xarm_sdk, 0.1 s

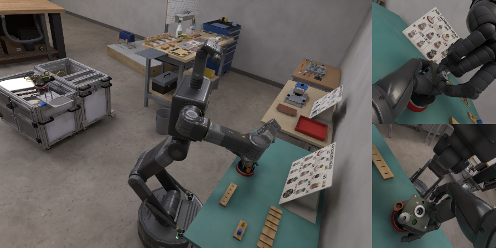R 355 44 944, 0 0 -100, -99 -14 0, 26, tips 15 26 124, 24 67 125, 6 68 125, -10 40 65, -22 39 59. L 388 16 895, 33 -94 -9, -94 -33 1, 51, tips 15 -18 128, 27 -87 127, 3 -81 131, -13 -118 118, -30 -109 99. Base. Camera 105 -1127 1840, -9 82 -56, 97 21 14
right.set_servo_cartesian([355.1, 43.7, 944.1, 179.9, 0.2, -81.8])
right.set_gripper_position(230)
right.move_thumb(14.7, 26.4, 124.1)
right.move_index(24.2, 67.1, 124.8)
right.move_middle(5.8, 67.9, 125.2)
right.move_ring(-10.1, 40.4, 65.0)
right.move_little(-21.7, 38.8, 58.6)
left.set_servo_cartesian([387.9, 16.4, 895.4, 173.7, -85.0, -64.4])
left.set_gripper_position(453)
left.move_thumb(15.3, -17.9, 127.9)
left.move_index(27.4, -87.0, 127.1)
left.move_middle(2.8, -81.0, 130.7)
left.move_ring(-13.5, -117.9, 117.6)
left.move_little(-30.4, -108.9, 99.3)
base.move(0.0, 0.0, 0.0)

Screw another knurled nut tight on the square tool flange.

right.set_servo_cartesian([354.6, 45.3, 944.3, 179.9, 0.2, -52.8])
right.set_gripper_position(232)
right.move_thumb(14.6, 26.7, 123.9)
right.move_middle(5.8, 68.0, 125.2)
right.move_ring(-10.1, 40.6, 66.1)
right.move_little(-21.6, 38.8, 58.8)
left.set_servo_cartesian([388.0, 16.4, 895.4, 178.7, -84.9, -69.3])
left.set_gripper_position(315)
left.move_thumb(16.3, -48.5, 122.9)
left.move_index(25.1, -67.5, 127.3)
left.move_middle(3.2, -71.5, 129.1)
left.move_ring(-13.5, -117.4, 118.0)
left.move_little(-31.1, -110.4, 98.2)
base.move(0.1, 0.1, 0.0)
